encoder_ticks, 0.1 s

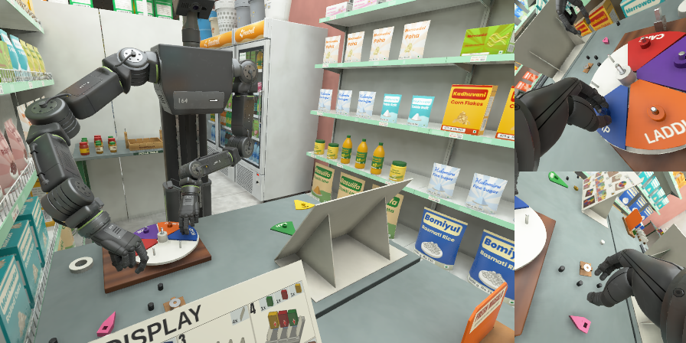R joints 42 52 -64 66 108 -46 -71, 520 -320 123, 1 0 -100, 49 87 0, 31, tips 12 17 105, 20 61 106, 5 61 106, -8 34 56, -18 33 50. L joints 3 0 -64 87 -24 -60 47, 314 -131 58, 2 0 -100, -91 42 -2, 12, tips 13 -26 105, 21 -50 106, 6 -51 106, -8 -35 50, -18 -34 45. Torso joints 937. Base. Camera 1103 -332 540, -81 49 -32, 51 86 3
2522,2641,1316,2801,3277,1524,1238,31,12,17,105,20,61,106,5,61,106,-8,34,56,-18,33,50,2083,2049,1317,3037,1772,1367,2580,12,13,-26,105,21,-50,106,6,-51,106,-8,-35,50,-18,-34,45,937,0,0,2048

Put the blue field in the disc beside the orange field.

2522,2641,1316,2802,3277,1525,1238,32,13,17,105,20,61,106,5,60,106,-8,33,56,-17,32,50,2081,2051,1317,3059,1777,1350,2571,15,13,-24,105,20,-52,105,6,-53,106,-8,-35,50,-18,-34,45,937,0,0,2048
